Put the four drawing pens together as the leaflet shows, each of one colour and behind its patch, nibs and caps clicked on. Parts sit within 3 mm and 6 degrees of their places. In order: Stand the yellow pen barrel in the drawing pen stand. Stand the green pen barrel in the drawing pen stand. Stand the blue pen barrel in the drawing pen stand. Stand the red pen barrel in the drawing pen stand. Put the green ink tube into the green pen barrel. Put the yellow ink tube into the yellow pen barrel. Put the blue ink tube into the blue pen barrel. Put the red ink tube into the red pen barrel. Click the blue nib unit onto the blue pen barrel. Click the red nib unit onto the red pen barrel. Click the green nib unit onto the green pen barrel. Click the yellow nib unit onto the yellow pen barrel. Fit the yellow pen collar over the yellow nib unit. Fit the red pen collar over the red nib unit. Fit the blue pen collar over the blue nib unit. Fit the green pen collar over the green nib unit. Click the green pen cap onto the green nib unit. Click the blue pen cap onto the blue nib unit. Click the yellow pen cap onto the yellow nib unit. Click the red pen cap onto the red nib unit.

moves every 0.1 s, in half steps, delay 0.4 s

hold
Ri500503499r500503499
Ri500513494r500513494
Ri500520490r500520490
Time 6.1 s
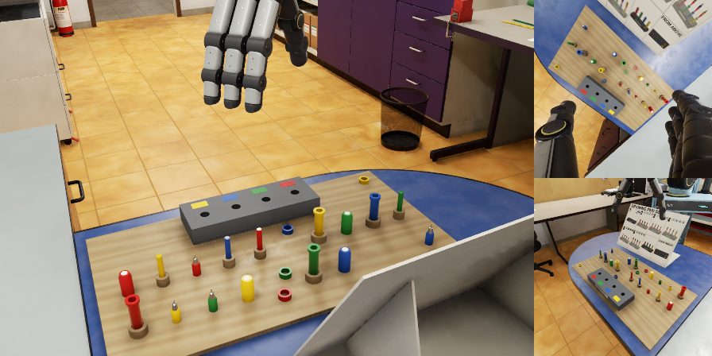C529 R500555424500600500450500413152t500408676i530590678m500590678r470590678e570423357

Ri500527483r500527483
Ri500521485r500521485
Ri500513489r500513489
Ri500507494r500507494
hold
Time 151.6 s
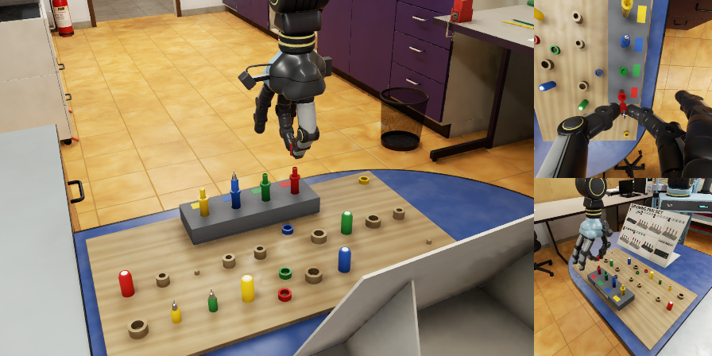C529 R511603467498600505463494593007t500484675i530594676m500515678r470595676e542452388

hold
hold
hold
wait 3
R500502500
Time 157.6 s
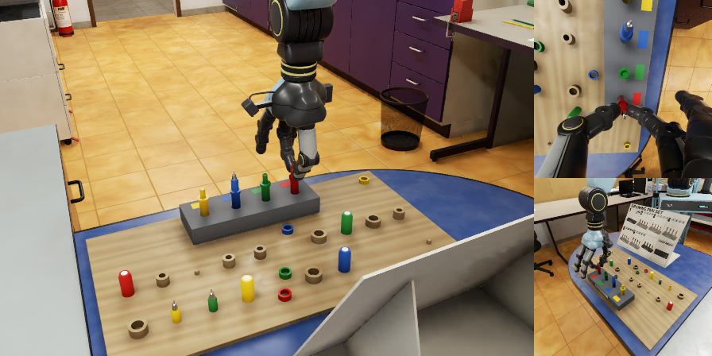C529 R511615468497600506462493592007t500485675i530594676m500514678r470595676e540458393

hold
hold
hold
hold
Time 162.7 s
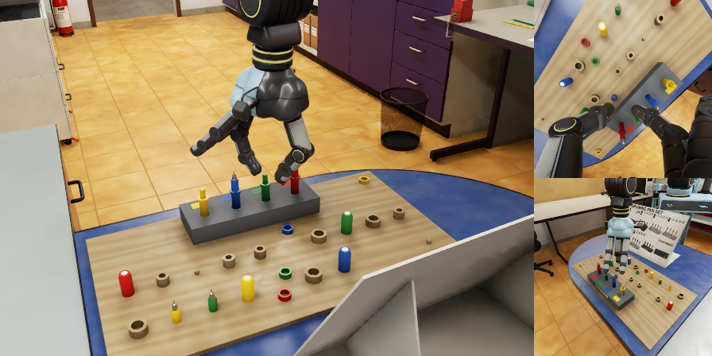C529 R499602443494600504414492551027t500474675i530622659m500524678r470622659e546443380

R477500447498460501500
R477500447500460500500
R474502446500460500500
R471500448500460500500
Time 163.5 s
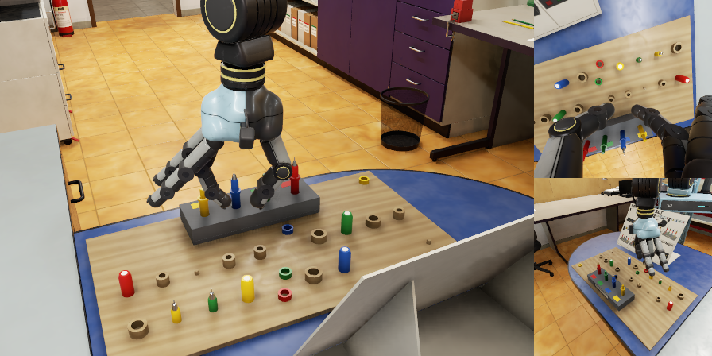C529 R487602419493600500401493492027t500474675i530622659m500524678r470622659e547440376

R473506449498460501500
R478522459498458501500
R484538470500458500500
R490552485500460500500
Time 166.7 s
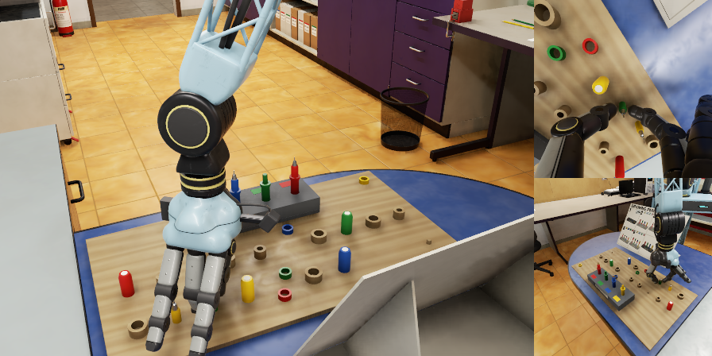C529 R477631400498600494471494405019t500477675i530622659m500520677r470621661e534461393

Rt500504501i500503497m500495500
Rt500504500m500495500
Rt500505500m500495500
Rt500506500m500495500
Rm500495500
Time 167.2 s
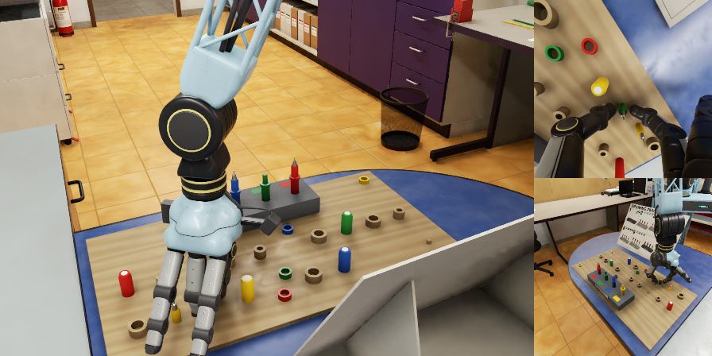C529 R477632400498600494471494404021t500477676i530622659m500521678r470624657e533462393

Rt500502499m500496498
R499502498t500507496i500501499m500487494r500495504
Rt500513494i500497503m500479490r500493506
Rt500515493i500493505m500477489r500492506
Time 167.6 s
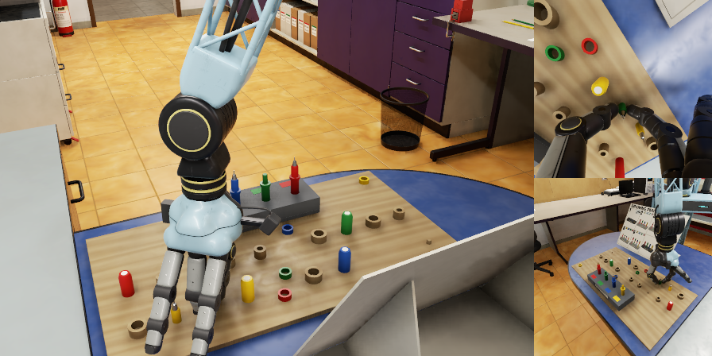C529 R477632400498600494471494404012t500481676i530621660m500516678r470624657e533462393

Ri500492506r500492506
Rt500514494i500492506r500492506
R500496500i500492505r500492505
R500490500i500493504r500492505
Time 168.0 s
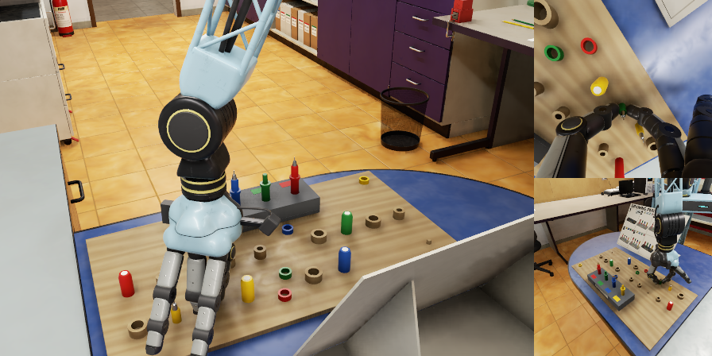C529 R477632399498600494471494404008t500483675i530619662m500514678r470621660e533462392

R500482500r500492505
R500474500i500494503r500492505
R498464501i500493504r500492505
R500456500i500493504r500492504
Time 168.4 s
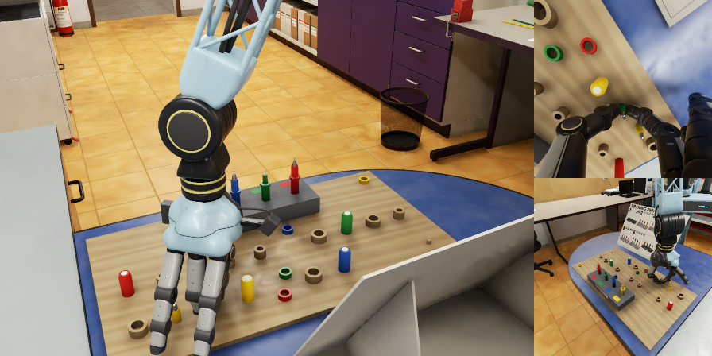C529 R477632399498600494471494404007t500483675i530611668m500514678r470612667e533462392

R501452502499508498500
R501450502499524498500
R499450503500536500500
R500450500500540500500
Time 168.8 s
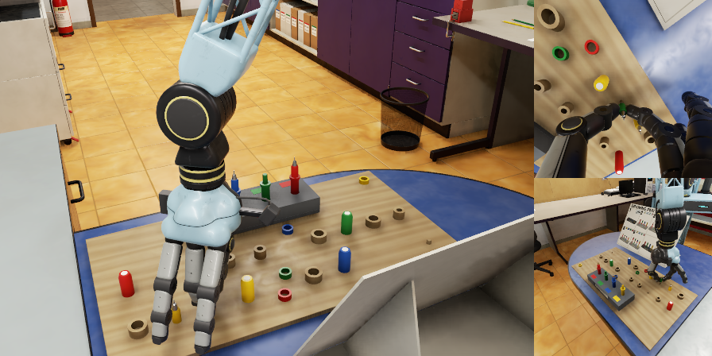C529 R477628399498600494471494404007t500483675i530603672m500514678r470602673e536459391

R502450499500542500500
R499450498500542500500
R500450500499540498500
R501450502499540498500
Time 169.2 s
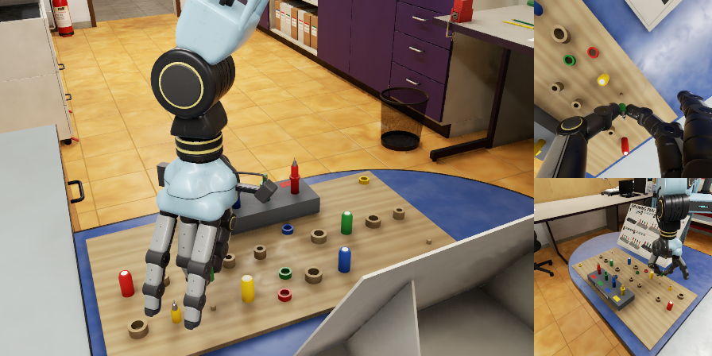C529 R476617400497600495458494409007t500483675i530597676m500514678r470596676e540452387

R503456512498540501500
R509464523498540501500
R514478538500540500500
R515490546500540500500
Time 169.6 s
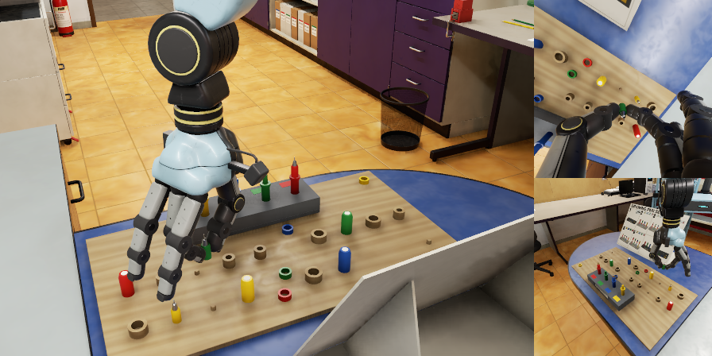C529 R476608400496600496436494423007t500483675i530597676m500514678r470596676e543444379

R516498548500540500500
R517500550499540498500
R516502548500540500500
R514500549502540499500
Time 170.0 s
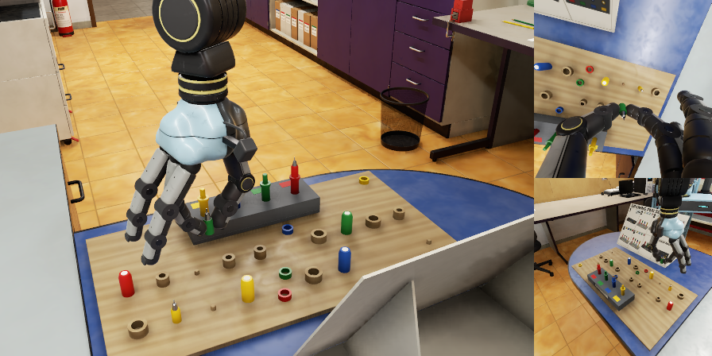C529 R478599404495600497415494448007t500483675i530597676m500514678r470596676e546439374

R516500548502540499500
R514500549500540500500
R514500549500540500500
R517500550500540500500
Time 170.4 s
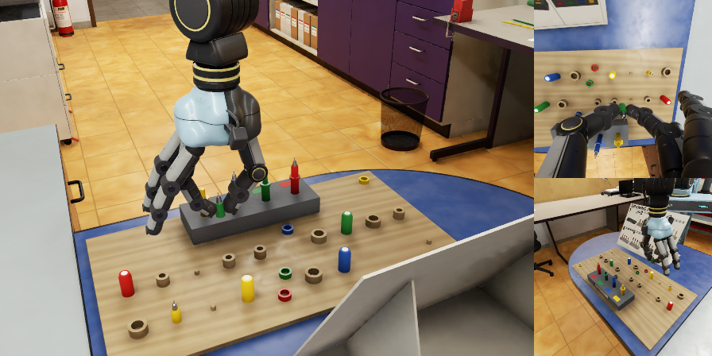C529 R481599414494600498404494474007t500483675i530597676m500514678r470596676e546440375

R518500547502540499500
R518500551502540499500
R517500550500540500500
R517500550500540500500
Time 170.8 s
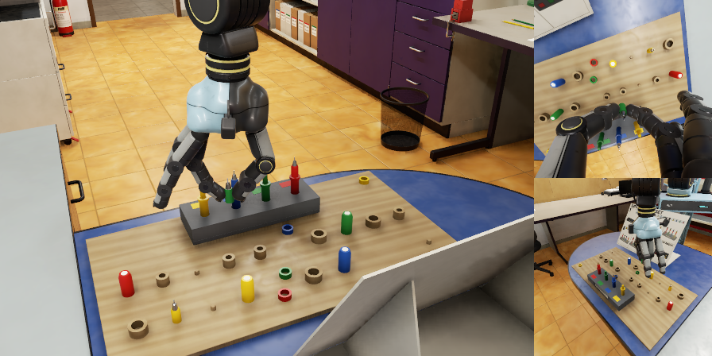C529 R484599424494600500400494502007t500483675i530597676m500514678r470596676e545441376

R516500548502542499500
R515500546502540499500
R516500548500540500500
R519500549500540500500
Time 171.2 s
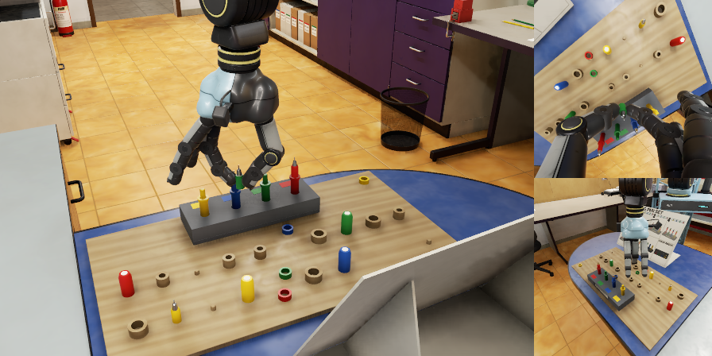C529 R488599434494600501405494531007t500483675i530597676m500514678r470596676e543443378

R516498548503540501500
R514500544503540501500
R515500546500540500500
R514500549500540500500
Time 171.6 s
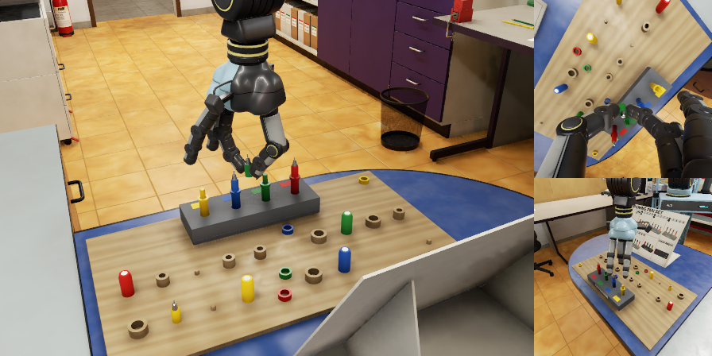C529 R491599442495600503416495554007t500483675i530597676m500514678r470596676e541445379

R513502547502540499500
R512510539502540499500
R508518527500532500500
R504524513
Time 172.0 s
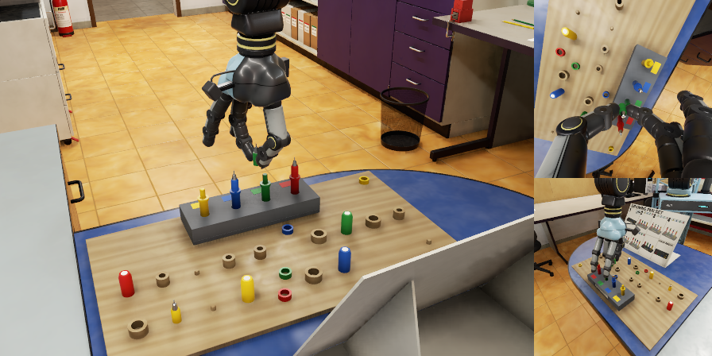C529 R494599452496600505435494575007t500483675i530597676m500514678r470596676e539448381

R504522503
R502516499
R500508500
hold
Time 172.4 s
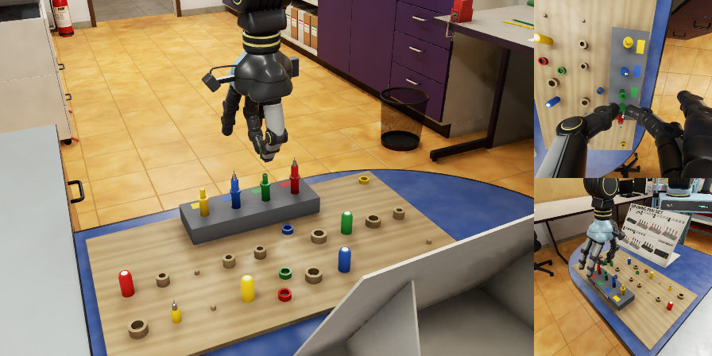C529 R497601462498600505461494592007t500483675i530597676m500514678r470596676e535452383

hold
R500500500500502500500
hold
hold
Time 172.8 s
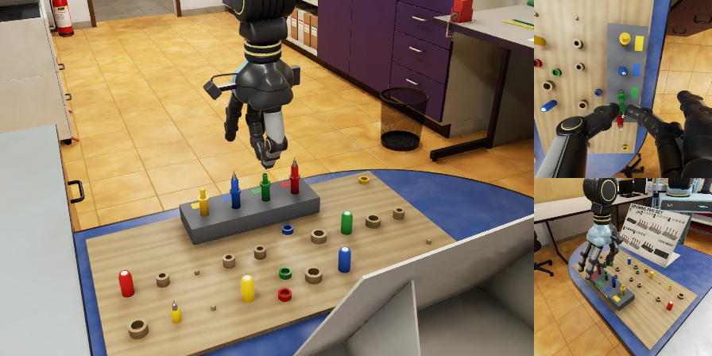C529 R497605462498600505462494592007t500483675i530597676m500514678r470596676e535453385

hold
hold
hold
hold
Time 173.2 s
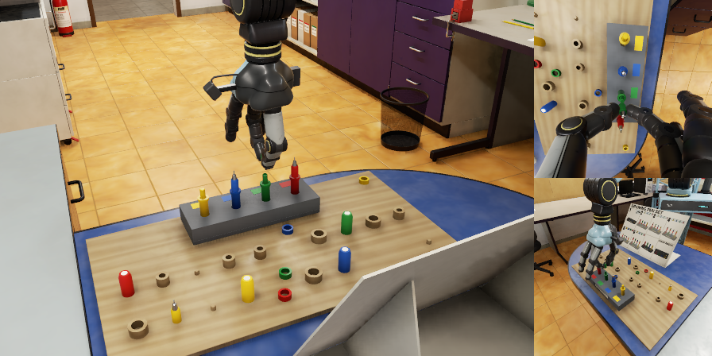C529 R497605462498600505463494593007t500483675i530597676m500514678r470596676e534454385

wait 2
R500504500501500502500
R500508500502500504500
R500512500504500503500
R499512498
R497512499
R497512499
R498510501
R499508498
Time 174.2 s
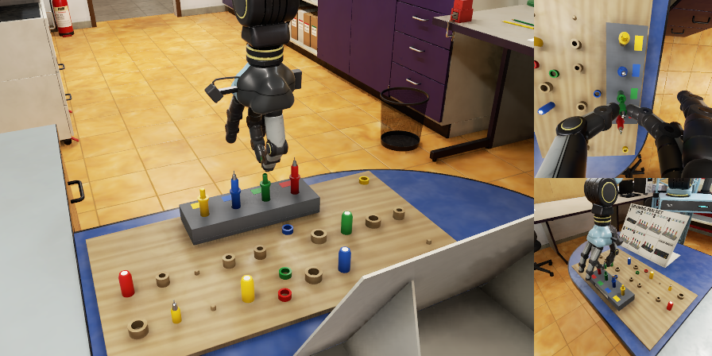C529 R497606462496600507463492593007t500483675i530597676m500514678r470596676e535454386

R500504500
R500504500
R500504500
R500506500
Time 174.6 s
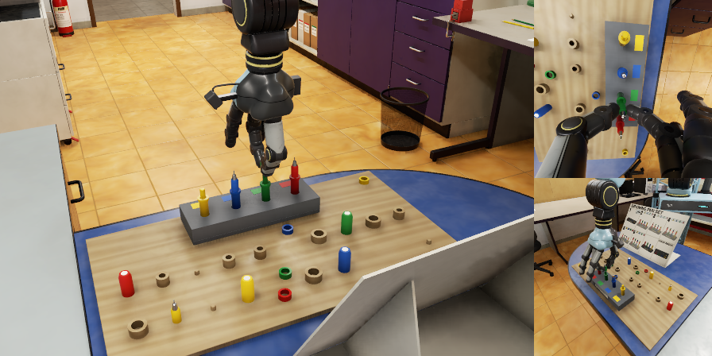C529 R497609462496600507463492592007t500483675i530597676m500514678r470596676e534455386

R500506500
R500506500
R500506500
R500510500
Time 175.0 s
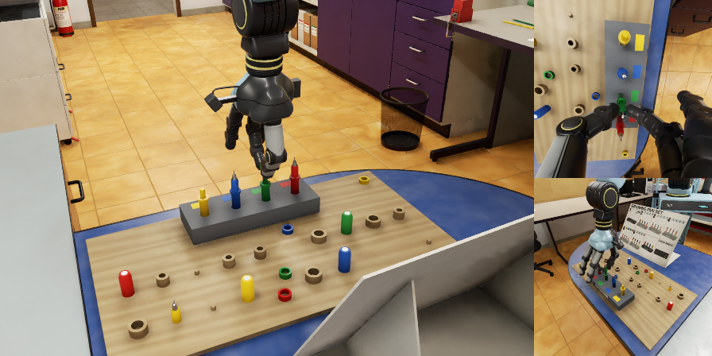C529 R497610462496600507463492592007t500483675i530597676m500514678r470596676e534456387

R500512500
R499510498
R499506498
R499506498
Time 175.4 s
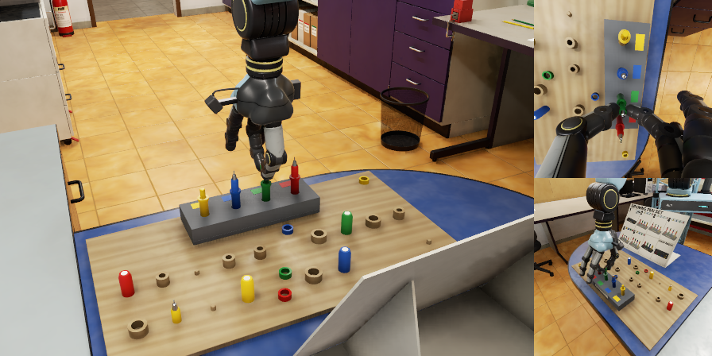C529 R497610462496600507463492592007t500483675i530597676m500513677r470596676e534456387

R500508500
R500506500
R502504499
R500502500
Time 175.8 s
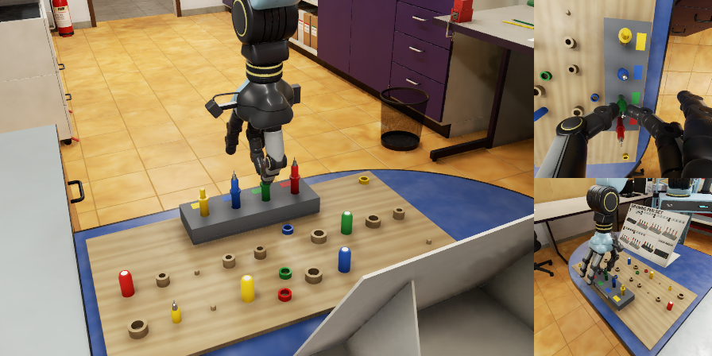C529 R497612462496600507463492592007t500483675i530597676m500513677r470596676e533457388

hold
hold
hold
hold
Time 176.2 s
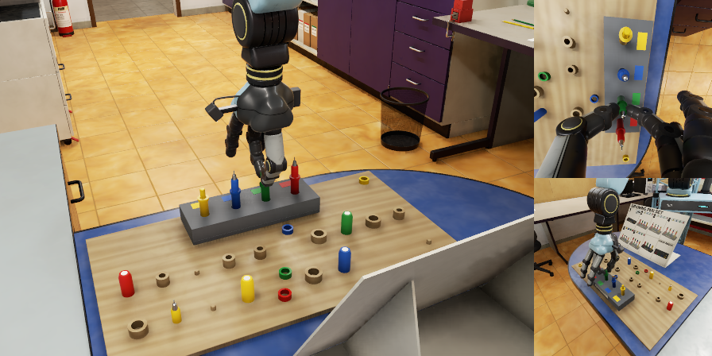C529 R497614462496600507463492592007t500483675i530597676m500513677r470596676e533458388

R502502499
R502504499
R500504500
R500504500
R500506500
R500506500
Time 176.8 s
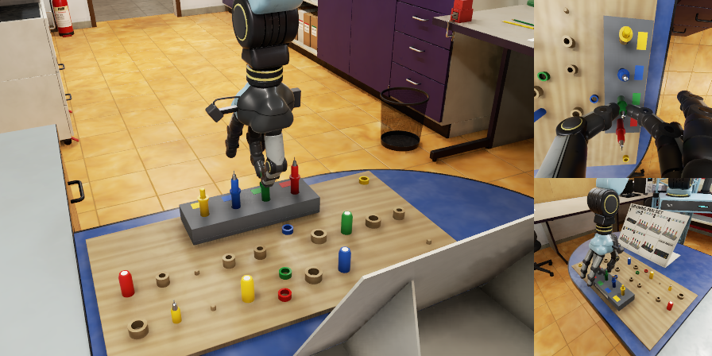C529 R497614462496600507463492592007t500483675i530597676m500513677r470596676e533458388

R500506500
R500506500
hold
R500508500
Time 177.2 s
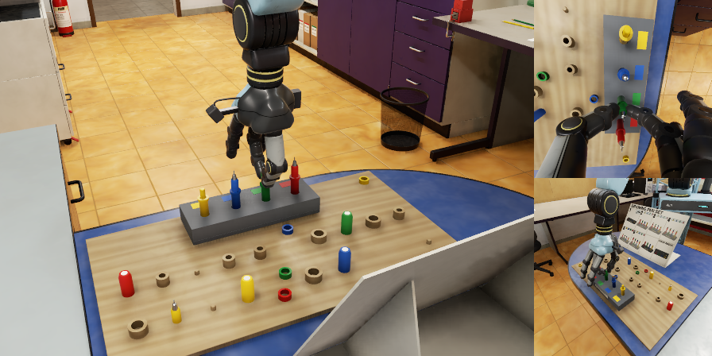C529 R497614462496600507463492592007t500483675i530597676m500513677r470596676e533458389

hold
R499510498
R500510500
R500510500
hold
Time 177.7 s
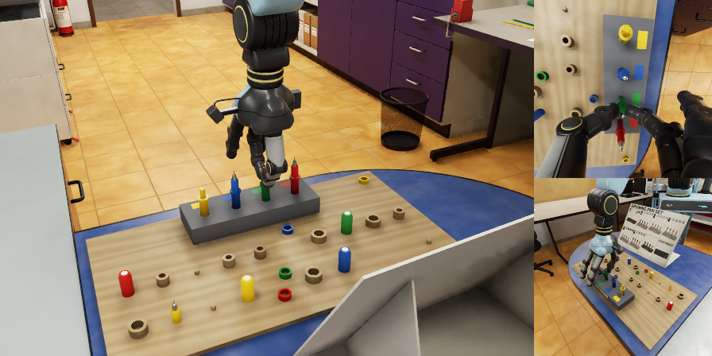C529 R497615462496600507463492592007t500484675i530597676m500514677r470596676e533458389

hold
R500508500
R499504498
R499502498
R501498497
R502498499
R500496500
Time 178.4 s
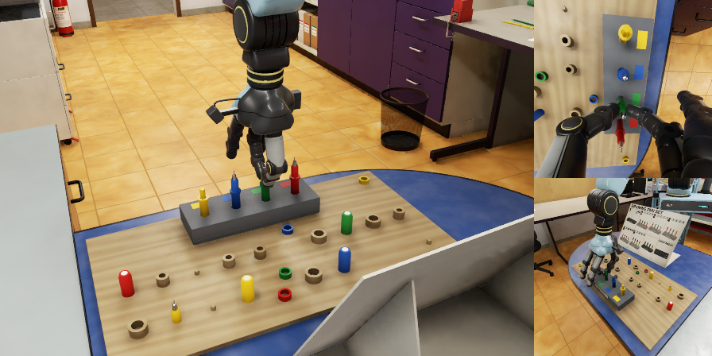C529 R497615462496600507463492592007t500484675i530597676m500514677r470596676e533459389

hold
hold
hold
hold
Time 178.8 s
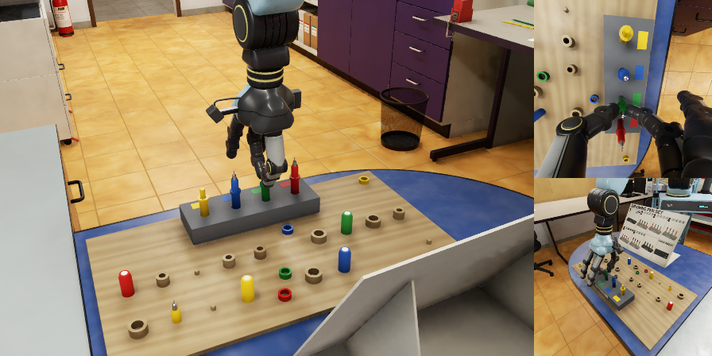C529 R497614462496600507463492592007t500483675i530597676m500513677r470596676e533458389

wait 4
R500502500
R500504500
R502506499
hold
hold
